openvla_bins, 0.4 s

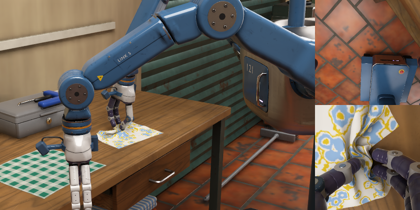R -125 60 1643, -15 89 42, -67 -40 62, 13, tips 0 -17 145, 12 14 147, -12 14 147. L -166 193 1066, -1 96 29, -22 -29 93, 126, tips 0 75 145, 12 -74 147, -12 -74 147. Camera 567, 1 -96 -29

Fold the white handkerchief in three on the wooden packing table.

125 126 130 112 131 113 56 128 128 128 128 128 128 128 129 128 128 128 128 128 128 128 255 128 128 128 128 128 128 128 128 128
